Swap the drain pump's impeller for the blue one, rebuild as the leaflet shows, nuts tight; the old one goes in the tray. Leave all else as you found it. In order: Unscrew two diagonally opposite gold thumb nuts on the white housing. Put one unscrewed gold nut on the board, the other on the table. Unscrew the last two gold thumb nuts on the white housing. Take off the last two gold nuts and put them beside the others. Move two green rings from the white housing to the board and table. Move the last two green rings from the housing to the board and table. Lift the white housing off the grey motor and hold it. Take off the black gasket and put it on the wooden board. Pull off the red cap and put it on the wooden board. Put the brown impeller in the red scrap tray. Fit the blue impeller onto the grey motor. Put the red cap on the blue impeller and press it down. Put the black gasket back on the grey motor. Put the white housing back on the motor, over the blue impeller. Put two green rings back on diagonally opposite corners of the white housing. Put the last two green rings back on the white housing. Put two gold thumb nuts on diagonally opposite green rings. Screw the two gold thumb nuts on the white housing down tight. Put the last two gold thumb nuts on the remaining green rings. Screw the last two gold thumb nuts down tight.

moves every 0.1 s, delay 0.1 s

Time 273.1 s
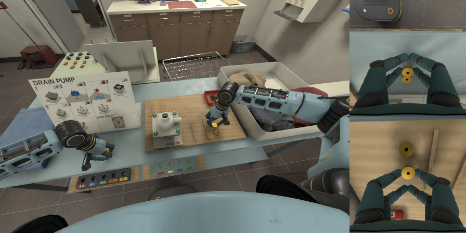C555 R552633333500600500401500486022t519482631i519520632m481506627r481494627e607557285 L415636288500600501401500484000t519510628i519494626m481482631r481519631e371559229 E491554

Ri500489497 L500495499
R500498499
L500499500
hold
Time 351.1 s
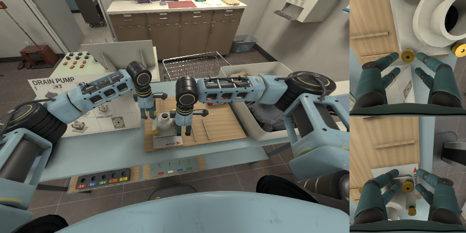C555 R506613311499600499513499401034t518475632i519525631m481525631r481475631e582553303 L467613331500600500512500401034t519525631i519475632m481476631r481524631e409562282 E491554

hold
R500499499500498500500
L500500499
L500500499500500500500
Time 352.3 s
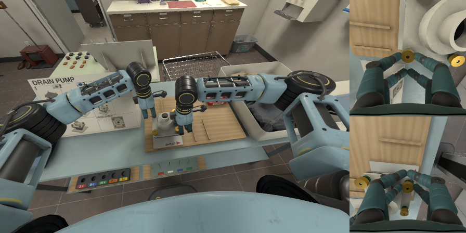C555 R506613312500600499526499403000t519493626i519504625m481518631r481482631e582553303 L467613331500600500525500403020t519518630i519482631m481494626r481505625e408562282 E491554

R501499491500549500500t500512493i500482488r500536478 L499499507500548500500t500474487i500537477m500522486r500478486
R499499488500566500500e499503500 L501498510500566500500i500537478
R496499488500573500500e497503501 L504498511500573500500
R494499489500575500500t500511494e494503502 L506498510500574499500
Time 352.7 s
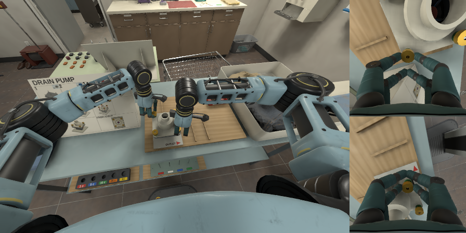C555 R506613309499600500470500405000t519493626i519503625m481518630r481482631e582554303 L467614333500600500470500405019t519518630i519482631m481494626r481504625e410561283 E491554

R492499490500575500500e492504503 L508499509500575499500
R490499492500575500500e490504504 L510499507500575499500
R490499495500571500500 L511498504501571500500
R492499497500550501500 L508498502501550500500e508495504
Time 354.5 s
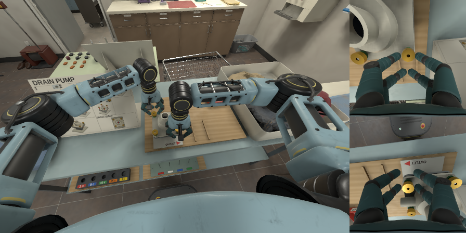C555 R502613306500600500400500490028t519477631i519521630m481524631r481477631e578556304 L471613337501600500401501490029t519523630i519478631m481489627r481510626e415558285 E491554

R510499504500428500500 L489500493500427500500m500491503r500509503e490504495
R508500507500426500500m500499500r500501500 L491500490500425500500r500506501e490503495
R506500509500425500500 L493499489500425500500r500504501e491504495
R504500511501425500500 L496500488499425500500e493507495
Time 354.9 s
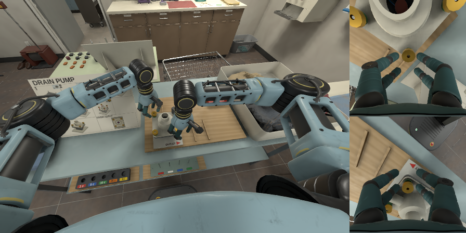C555 R505613307499600499437499422034t519475631i519525631m481526631r481474631e581555303 L468613335500600501438501421034t518525631i519475631m481477631r481523630e411560284 E491554

R502500511501427500500 L498500487500427500500m500499500e494507496
R500500508501445500500 L500501489500445500500
R500499504 L500500493500469500500
R500499501501489500500 L500499497
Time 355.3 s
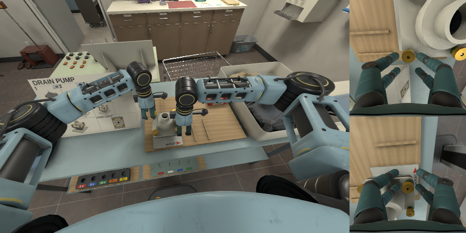C555 R506613311500600499516499401034t519475631i519525631m481525631r481475631e582553303 L467614331500600500517501401033t518525631i519475631m481476631r481525631e409562282 E491554

hold
hold
R500499500500500500500t500503500i500496500m500496500r500503500 Lt500497500i500503500m500503500r500497500
R500498500500499499500t500511500i500488500m500488500r500512500 L500499498t500488500i500512500m500512500r500488500
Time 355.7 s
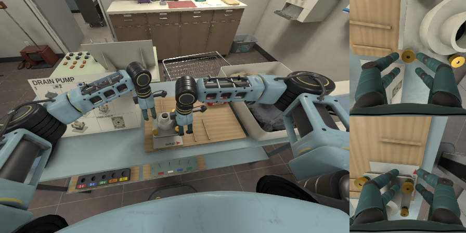C555 R506613312500600500526500403034t519475631i519525631m481525631r481475631e582553303 L467613331500600500527500404033t518525631i519475631m481475631r481525631e409562282 E491554

Rt500511500i500488500m500488500
Ri500492500m500495500 Lt500494500m500508500r500492500
Rt500501499i500494497m500490496r500507497 L500499499t500492496i500514494m500510495r500490495
R500500499500504500500t500508495i500483491m500477489r500521490 L500499500500505500500t500483491i500528485m500522487r500478487
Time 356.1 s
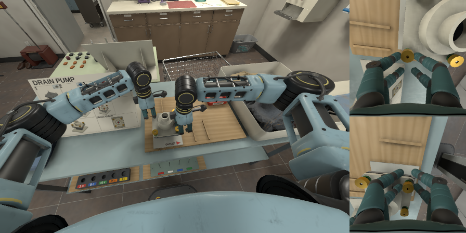C555 R506613312500600500527500404013t519486631i519514631m481520633r481481632e581553303 L467613331500600500527500404023t518519632i519480632m481486631r481515631e408562282 E491554

R501500495500525500500t500516490i500472482m500464479r500533480 L500499503500525500500t500475486i500537477m500529480r500471480
R500499491500549501500t500517490i500474482m500462477r500535479e502501499 L500499507500549499500m500522485r500478485
R498499488500566501500t500512493i500483487m500463477e499500500 L501498510500566499500t500474488i500538478m500523486r500477486
R495498488500573500500i500484489r500533480 L503498511500573499500i500538477r500478486
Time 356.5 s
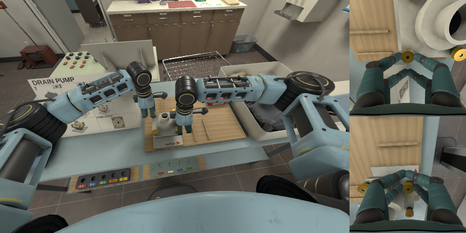C555 R507613311500600499503499400000t519492626i519502624m481519631r481483630e582553303 L467614332500600500502500400019t518518630i519482631m481495626r481505626e409562282 E491554

R492499490500575500500i500484489 L506498510501575500500
R490499492500576500500t500511494 L509498509501575500500
R489499494501576500500 L510498507501575499500e511492506
R489498496501572500500 L511498505500571499500
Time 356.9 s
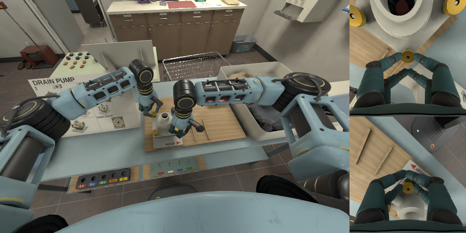C555 R505613307500600499425500433000t519492626i519502624m481519631r481483630e580554304 L468614336500600500425500434019t518518630i519482631m481495626r481505626e412560284 E491554

R491498499501551501500 L508498503500550500500
R495499501501528501500 L505498501500526500500
Rm500464478
L501498500
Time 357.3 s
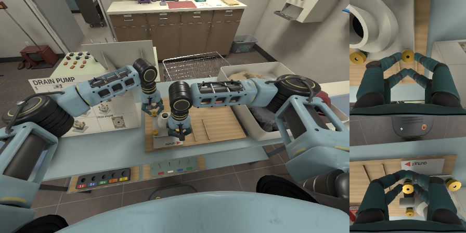C555 R502613306500600500400500493000t519492626i519502624m481518631r481483631e578556305 L471614337500600500400500494019t518518630i519482631m481495626r481505626e415558286 E491554

hold
Lt500480491i500530484m500517489r500482489
R501498503t500505498i500492496m500473486r500525487 Lt500493498i500511496m500506497r500494497
R501498505t500493502i500509503m500491496r500508496 Lt500501500i500499500m500499500r500501500
Rt500485505i500522507m500505500r500494501 L501498500500498500500t500503500i500497500m500497500r500503500
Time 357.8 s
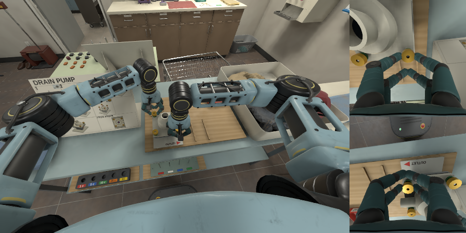C555 R502613306500600500400500495000t519491627i519502625m481518631r481482631e578557305 L471614337501600500400501496021t518519631i519482631m481494627r481506626e415558286 E491554

R502498504500496501500t500485504i500522506m500507500r500493500 L500498500500494500500t500504500i500495500m500495500r500505500
R505499503500475501500m500507500r500493501e504494499 L496499498500474501500t500506500i500493500m500487503r500512503
R508500502500452500500m500504500 L492500496500451501500t500506500i500496500m500486504r500513504
R509500503501434500500m500501500r500498500 L489499493500434500500t500502500m500487503r500512503e491504496
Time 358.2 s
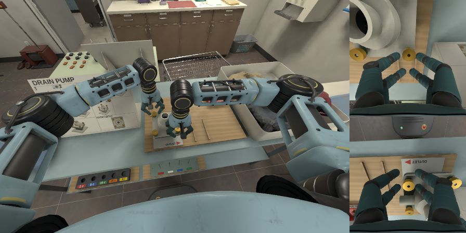C555 R503613307499600500402499480031t519476631i519523631m481525631r481475631e579556304 L471613337500600500402500479033t518525631i519476631m481486628r481514628e415558285 E491554

R509499505501428500500 L490499491500427500500t500499500m500492502r500508502e490503495
R508499507501425500500r500501500 L491499489500426500500m500495501r500505501
R507500509501425499500 L494500488500425500500
R504500511501425499500 L496500488500425500500
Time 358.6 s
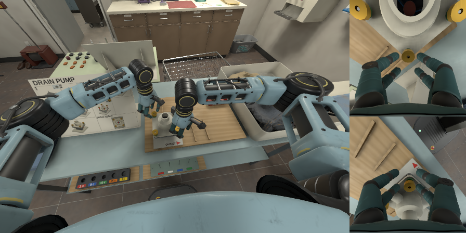C555 R506613309499600500451499413033t519475631i519525631m481526631r481475631e582554303 L468613334500600500451500413034t518525631i519475631m481476631r481523631e411560284 E491554

R502499510500429499500 L498499488500429500500
R500499507500450500500 L499500491500450500500r500501500e497503498
R500499503500474500500 L500499495500474500500
L500500498500491500500
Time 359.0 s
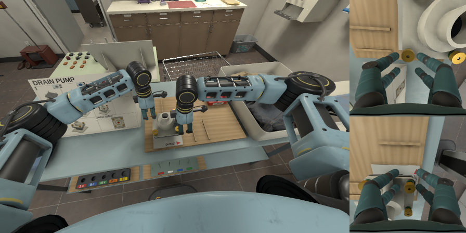C555 R506613313500600499523499403033t519475631i519525631m481526631r481475631e582553303 L467613331500600500524500403033t518525631i519475631m481476631r481524631e409562282 E491554

hold
L500499499
hold
Rt500505500i500494500m500494500r500506500 Lt500494500i500506500m500506500r500495500
R499499497t500511500i500488500m500488500r500512500 L500500498500501500500t500488500i500512500m500512500r500489500
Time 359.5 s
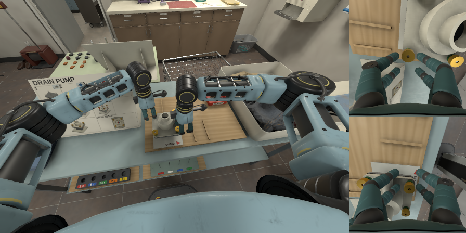C555 R506613313500600499526499404033t519475631i519525631m481525631r481475631e582553303 L467613331500600500528500404033t518525631i519475631m481476631r481525631e409562282 E491554

R498499495t500511500m500488500r500512500 L500501498500502500500t500488500i500512500m500512500r500489500
Rt500500499i500498499m500496499r500503499 Lt500497500i500502500m500502500r500497500
Rt500504497i500490495m500485494r500513494 Lt500492496i500516493m500511495r500489495
Rt500513493i500478488m500473486r500528485 Lt500483491i500530484m500523486r500477487
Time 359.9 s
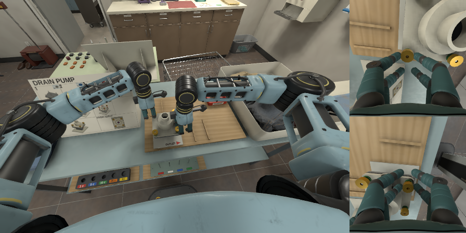C555 R506613312500600499526500403016t519484630i519515631m481520632r481481632e582553303 L467613331500600500526500403022t518518632i519480632m481485631r481516631e408562282 E491554

R499500498501504500500t500520490i500470481m500464479r500536478 L499500500500504500500t500476486i500538476m500531479r500469480
R500499494501525500500t500515492i500478486m500465479e500498500 L499500503500525500500t501476488i500536478m500522485r500478485
R500499491500549500500t500511494i500484489e500498500 L499500506500548500500t501474488i500538477m500523486r500477486
R498499488500566500500 L501499509500566500500m500522486
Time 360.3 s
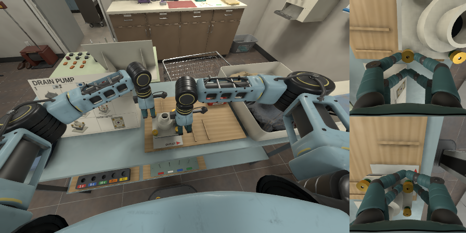C555 R506613311500600500511500401000t519492626i519502624m481518631r481483631e582553303 L467614331500600500511500401019t519518630i519482631m481496626r481506626e408562282 E491554

R495499487500573500500i500484490 L503499509500573499500
R493499488500575500500 L506499509500575500500
R491498490500576501500 L508499507500575500500
R489498492500576501500 L510499505501575500500e511492506
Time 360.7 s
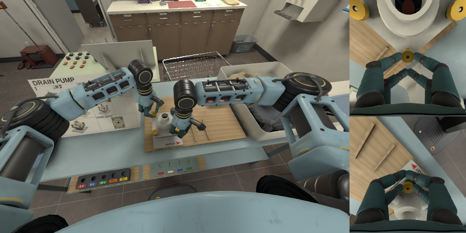C555 R505613307500600500433500426000t519492626i519502624m481518631r481483631e581554303 L468614335500600500432500427019t519518630i519482631m481495626r481505626e411560283 E491554

R488499494500572501500 L510499503501571500500
R491499497500551501500e490501503 L508499501500550500500
Re495498502 L504499500500527500500
R498499499500509500500
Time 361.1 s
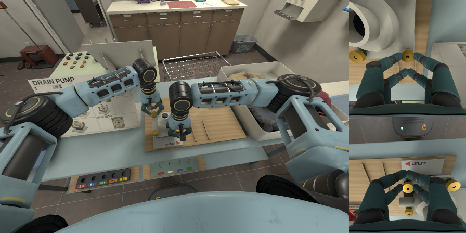C555 R502613305500600500400500492000t519492626i519502624m481518631r481482631e578556304 L471613337500600500400500492019t519518630i519482631m481495626r481505626e414558285 E491554

hold
hold
hold
R499499500i500485490m500466480 L500499498500499500500t499480492i501530485m500518490r500483490
Rt500504498i500492496m500474487r500526486 L500500498t500493498i500511496m500506497r500494497
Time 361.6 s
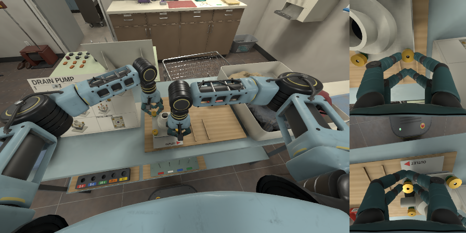C555 R502612305500600500400500496000t519492626i519502624m481518631r481483631e577555305 L471613337500600500400500496019t519518630i519482631m481495626r481505626e414558285 E491554

R499499500501500501500t500492502i500509503m500492496r500508496 L500500498500499500500t500501500i500499500m500499500r500501500
R500499501501496501500t500484505i500521507m500505500r500494500 L499500498500495500500t500503500i500497500m500497500r500503500
R503499501501475500500t500485504i500522506m500508500r500493500 L496500497500475500500t500505500i500495500m500495500r500505500
R507498502500451500500t500490503i500516504m500508501r500493501 L492500497500451500500t500507500i500494500m500487502r500512502e495503497
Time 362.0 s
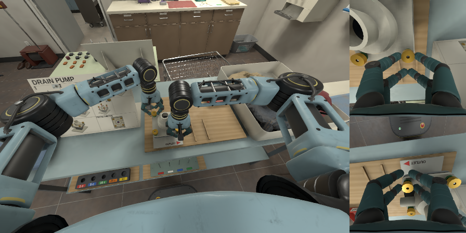C555 R502612306499600501400499493016t519482630i519514629m481520630r481479631e578555305 L471613336500600500400500492025t519521631i519480631m481493627r481508627e414558285 E491554

R509499503500433499500m500505501r500496501 L490500495500434500500m500486503r500513503e492502496
R510500505500427500500m500501500r500499500 L490499493500427500500t500501500i500498500m500487503r500512503
R509500507501425499500 L492500490500425500500m500492502r500508502
R507500509501425499500 L494500489500425500500
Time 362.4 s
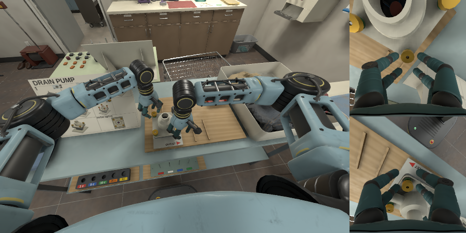C555 R505613308499600500433499426033t519475631i519524631m481526631r481475631e580554304 L468614335500600500433500426035t519526631i519475631m481479630r481521630e412560284 E491554

R504500511501425499500 L496500488500425500500m500497501r500503501e492506495
R501500510500429500500 L498499488500429500500
R500499507500450500500 L500499491500450500500
R500499503501474500500 L500499494500474500500
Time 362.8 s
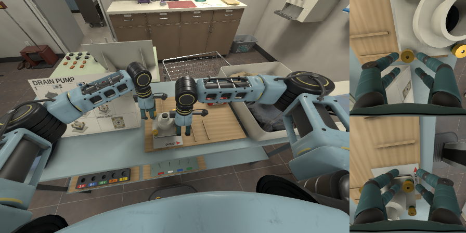C555 R506613312499600499513499401033t519475631i519525631m481525631r481475631e582553303 L467614331500600500513500401034t519525631i519475631m481476631r481524631e409562282 E491554

hold
hold
R500499499500500500500
hold
hold
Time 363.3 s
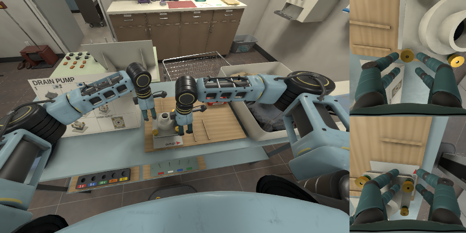C555 R506613312500600500527500404033t519475631i519525631m481525631r481475631e582553303 L467614330500600500527500404034t519525631i519475631m481475631r481525631e408562282 E491554

R500500499t500507500i500495500m500495500r500506500 L500499500t500495500i500506500m500506500r500495500
R500501498t500513500i500489500m500489500r500512500 Lt500489500i500512500m500512500r500489500
Rt500512499i500488500m500489500 Lt500489500i500512500m500512500r500488500
Rt500506499i500490500m500495500r500507500 Lt500497500i500503500m500502500r500497500
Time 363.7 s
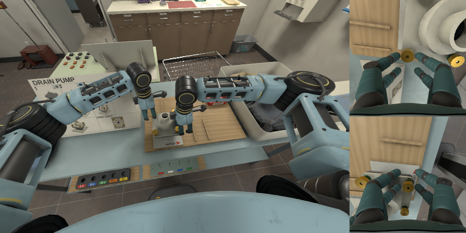C555 R506613312500600500526500404023t519481631i519521631m481521631r481479631e582553303 L467614331500600500527500404025t519520631i519479631m481480631r481521631e408562282 E491554

Rt500503500i500495500m500502500r500499499 Lt500492496i500515493m500511495r500489495
R500500499499504499500t500503499i500497498m500493497r500508497 L500500500500505500500t500483491i500530484m500523487r500477487
R500501495499525499500t500510496i500487493m500480493r500520492e498498501 L500500504500525500500t500476488i500538477m500531480r500469480
R500500491500549500500t500518490i500475485m500468484r500532484 L500499507500549500500i500536478m500522484r500478485
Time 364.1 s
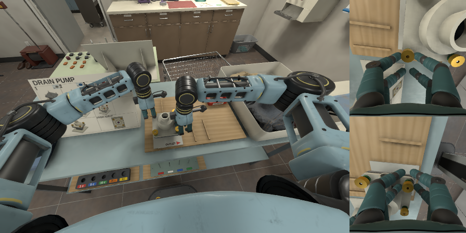C555 R506613312500600500525500403007t519489631i519512631m481520631r481480631e582553303 L467614331500600500526500403021t519519630i519481631m481493627r481507627e408562282 E491554

R499500488500566500500t500520488i500470480m500461477r500539477 L502499509500566499500t499474488i500538477m500523485r500477485
R497500488500573500500i500475483 L503499510500573499500i500537478
R494500489500575500500m500462477 L506499509500575500500e510492506
R492500490500575500500 L508498508501575500500e510490506
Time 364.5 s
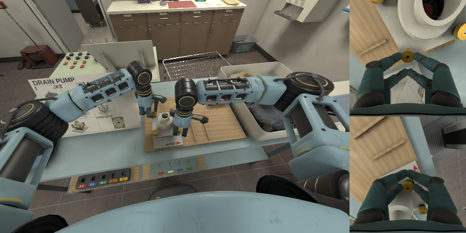C555 R506613309500600500460499408000t519495628i519505627m481518631r481483631e582554303 L467614334501600500460500408019t518518630i519482631m481495626r481505626e410561283 E491554

R490499492500575500500 L509498506501575500500
R490499494500571500500e491504503 L510499504501571500500
R492499496500550500500e493500503 L507499502500550500500
R496500498500527500500e496498502 L504499500500526500500
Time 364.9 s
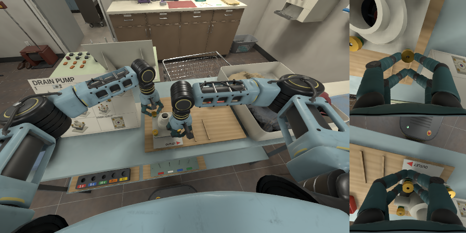C555 R503613306500600500404500473000t519495628i519505627m481518631r481483631e579556304 L470614336500600500404500473019t518518630i519482631m481495626r481505626e414558285 E491554

Re500501500
hold
hold
hold
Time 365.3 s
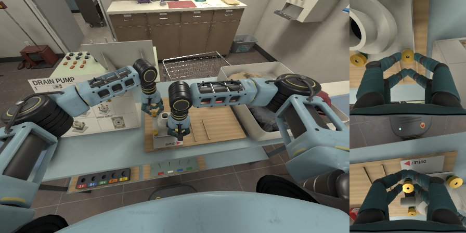C555 R502614306500600500400500496000t519495628i519505627m481518631r481483631e578556304 L471614337500600500400500496019t518518630i519482631m481495626r481505626e415558285 E491554

R500499499500499500500 L500498499t501480491i499532483m500519488r500482489
Rt500509495i500483490m500469484r500530484 Lt500492497i500513495m500507496r500493496
Rt500494501i500502500m500488495r500511495 Lt500501500i500499500m500499500r500501500
R500500499500496500500t500482503i500518504m500504500r500495500 L499498499500496500500t499503500i500497500m500497500r500503500
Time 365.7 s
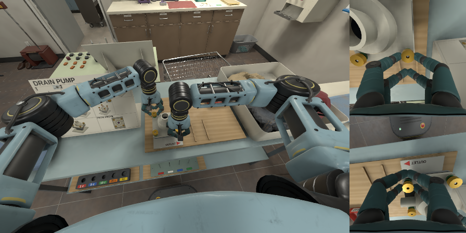C555 R502614306500600500400500495000t519495628i519505627m481518631r481483631e578556304 L471614337500600500400500495020t519518630i519482631m481495626r481505626e415558285 E491554

R504500499500475500500t500482503i500520504m500507500r500492500 L496498498500475500500t500504500i500496500m500496500r500504500
R508499501500451500500m500507500r500492500 L493499497500452500500t500506500i500494499m500488502r500512502
R510499503500434501500 L491500494500434500500t500506501i500496500m500486504r500514504
R510499506500427500500m500502500r500498500e511494497 L491500492500427500500t500502501m500487504r500513504
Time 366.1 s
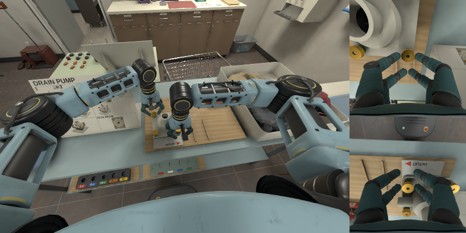C555 R503614306500600500404500471028t519477631i519521631m481524631r481476631e579556304 L470614336501600500404501471029t518523630i519477631m481489627r481511627e414559285 E491554

R508500507500426500500r500501500e508494498 L492500490500425500500
R505500509501425500500m500499500e503493499 L494499489500425500500m500495501r500505501e491503496
R503500510501425500500e501495500 L496499488500425500500
R501499510501429500500e498494501 L498499488500429500500
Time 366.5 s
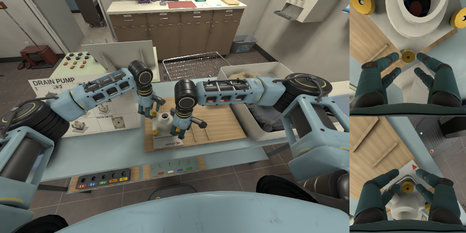C555 R506614309499600499461499408033t519475631i519524631m481526631r481475631e582554303 L468614334500600501461501408034t518525631i519475631m481477631r481523631e410561283 E491554

R500499506500450500500e498497501 L500500491500450500500
R500499503500474500500 L500500495500474500500
hold
Lm500499500
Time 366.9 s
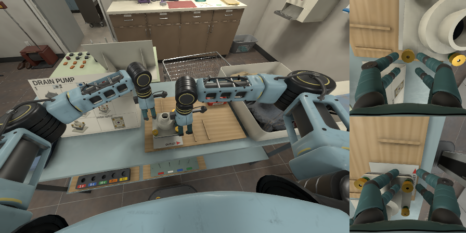C555 R506613312500600499525499403033t519475631i519524631m481525631r481475631e582552303 L468614331500600501525501403034t518525631i519475631m481476631r481524631e409562282 E491554

hold
Rt500506500i500495500m500494500r500506500 Lt500494500i500506500m500505500r500495500
R500499498501500500500t500512500i500489500m500488500r500512500 L499500498t500488500i500512500m500511500r500489500
R500499499t500512500i500488500m500488500r500512500 L499500498499500500500t500488500i500512500m500511500r500489500
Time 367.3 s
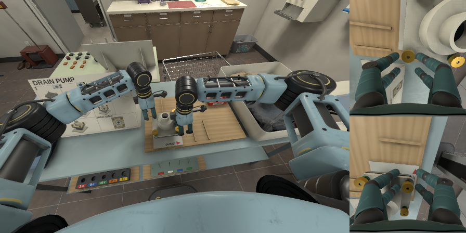C555 R506613312500600499526499404028t519478631i519522631m481522631r481478631e582552303 L468614331500600501526501404028t518522631i519477631m481477631r481522631e409562282 E491554

Rt500501499i500497499m500497499r500503499 Lt500499499i500503500m500503500r500497500
R499500499500500499500t500505496i500489494m500486493r500515493 L499500499t500491495i500515494m500511495r500490495
R499500499t500513492i500478487m500472485r500529485 Lt500481490i500529484m500523487r500478487
R499500498500504500500t500520489i500470481m500464478r500537478 L499500499500504500500t500475487i500537477m500531480r500470480
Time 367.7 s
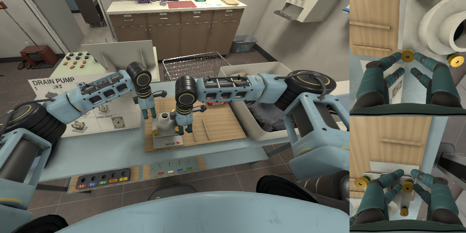C555 R506613312500600500526500404008t519487629i519511628m481519631r481481631e582552303 L467614331500600500526500404021t518519631i519481631m481488629r481512629e408562282 E491554

R499499494500525500500t500514493i500479487 L499499502500525499500i500535479m500522486r500478486
R499499491501548500500t500511494m500465479 L499499506500549499500t500474488i500537478m500521487r500478487
R497499488501566500500 L500499509500566499500r500479487
R495500488501573501500e496503501 L503499510501573499500
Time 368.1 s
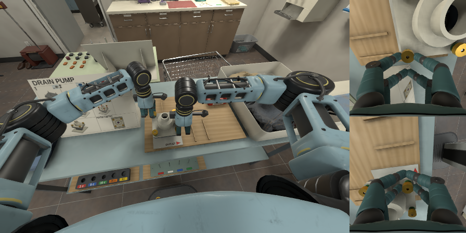C555 R506613310500600500493500400000t519493626i519503624m481518630r481482630e581553303 L467614332500600499492499400019t518518630i519482631m481495626r481505625e409561282 E491554

R492500489500575501500 L505499510501574500500
R490500491500576501500 L507499508501575500500
R488500493500576501500 L509499506500575500500e512492506
R488500496500572501500 L510499504500571500500
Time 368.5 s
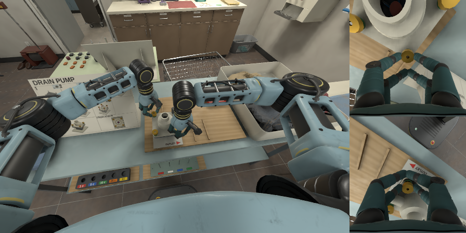C555 R504613307500600501418500442000t519493626i519503624m481518630r481482630e580554304 L469614336500600500418500443019t518518630i519482631m481495626r481505626e412560284 E491554

R491499498500551501500 L507499502500550500500
R495499500500527501500 L504499500500526500500
L501499499500509500500
hold
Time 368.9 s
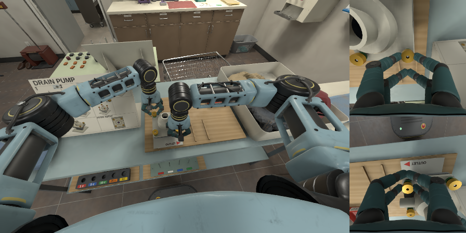C555 R502614305500600500400500494000t519493626i519503624m481518630r481482630e577556305 L471614337500600499400500494019t518518630i519482631m481495626r481505626e415559286 E491554

hold
R499499502i500484490m500466480 L499499500t500479491i500531483m500518489r500483489
R499499503501501500500t500506498i500491495m500473486r500528486 L498499500t500492498i500513496m500507497r500493497
Rt500494503i500507503m500490496r500510496 L498499500501500500500t500501500i500499500m500499500r500501500
R500499503501497500500t500484504i500520506m500505500r500496500 L498499500501496500500t500503500i500497500m500497500r500503500
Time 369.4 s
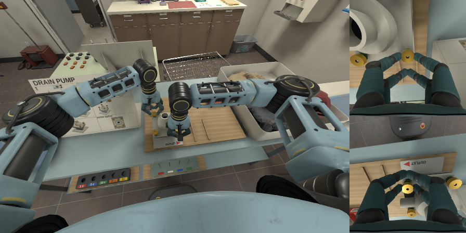C555 R501614306500600500400500495000t519492626i519503624m481518630r481482630e577557305 L471614337500600500400500495021t518518630i519481631m481494626r481506626e415559286 E491554

R503499503500476500500t500484504i500521506m500507501r500493501 L495500499500475500500t500505500i500496500m500496500r500504500
R507499504500452500500m500508501r500493501 L492500498500451500500t500507500i500495499m500488502r500511502
R510500504500434500500t500495501m500505501e510493497 L490500495500434500500t500504501m500487504r500513504e491503496
R510499505500427500500m500502500r500498500 L491499492500427500500i500498500m500487504r500513504e490503495
